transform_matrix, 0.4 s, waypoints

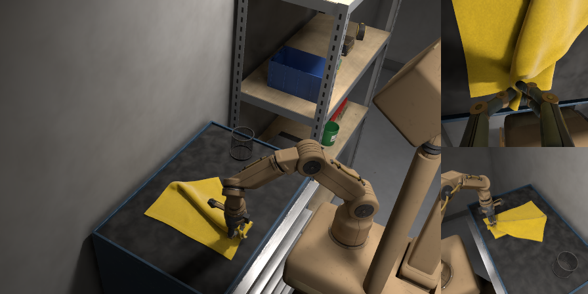R 350 166 39, 1 -18 -98, 8 -98 18, 0, tips 0 -5 118, 10 8 122, -10 9 122. Camera -66 1009 1176, 38 -66 -65, -85 -53 4
matrix: 0.997 0.076 0.008 0.350 0.076 -0.980 -0.182 0.166 -0.006 0.182 -0.983 0.039; gripper: 0.000; thumb: 0.000 -0.005 0.118; index: 0.010 0.008 0.122; middle: -0.010 0.009 0.122

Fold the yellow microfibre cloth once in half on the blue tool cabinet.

matrix: 0.997 0.075 0.009 0.350 0.076 -0.982 -0.170 0.168 -0.004 0.170 -0.985 0.033; thumb: 0.000 0.012 0.108; index: 0.010 -0.009 0.113; middle: -0.010 -0.008 0.113
